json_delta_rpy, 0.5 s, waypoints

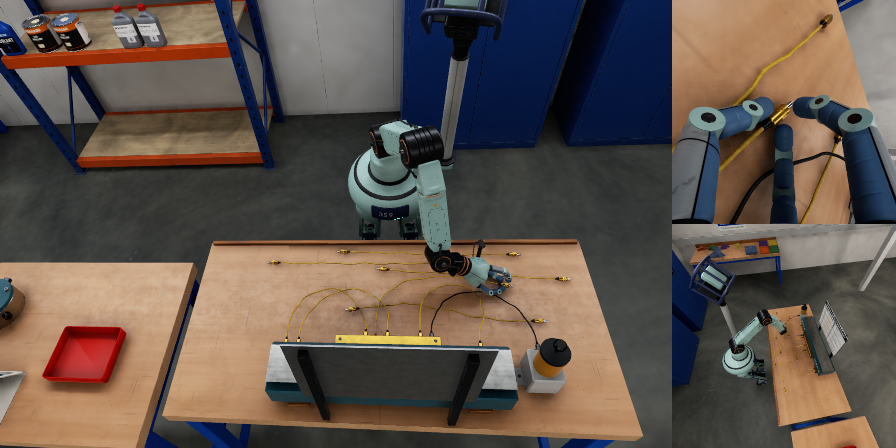R 426 351 22, 2 84 -54, 87 25 42, 21, tips 0 -19 147, 16 9 147, -16 9 147. Base. Camera 1204 -18 1310, -62 -11 -78, -6 99 -10

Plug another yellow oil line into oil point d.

{"arm": {"position": {"x": 7.6, "y": 2.6, "z": -0.5}, "rotation": {"roll": 0.0, "pitch": 0.0, "yaw": -4.3}, "thumb": {"thumb_x": 0.0, "thumb_y": 0.5, "thumb_z": 0.5}, "index": {"index_x": -0.6, "index_y": 0.3, "index_z": 0.1}, "middle": {"middle_x": -0.1, "middle_y": 0.0, "middle_z": 0.0}}}
